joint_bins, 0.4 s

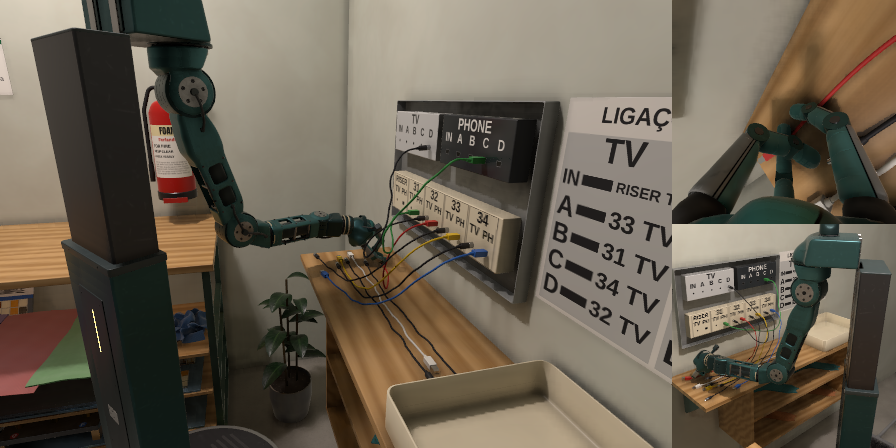R joints 13 10 79 103 24 78, 595 -210 20, 55 -42 -72, -58 43 -69, 27, tips 0 30 106, 15 8 153, -16 9 153. Torso joints 722. Base. Camera -421 -826 493, 75 60 -30, 63 -78 1

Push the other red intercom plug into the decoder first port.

117 118 147 140 141 115 54 128 128 128 129 129 126 127 128 127 128 128 128 128
